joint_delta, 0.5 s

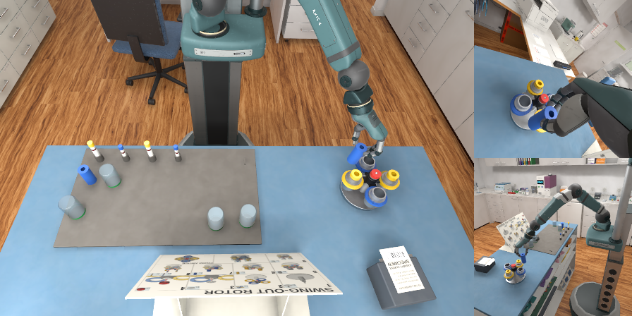R joints -43 44 87 12 0, 537 471 191, 0 0 -100, 73 68 0, 26, tips 15 26 124, 21 66 126, 4 68 125. Torso joints 748. Base. Camera 1039 51 862, -56 5 -83, 2 100 4

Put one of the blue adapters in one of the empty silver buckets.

R458565390540503485t500510497i499492498m500497498 B500500500
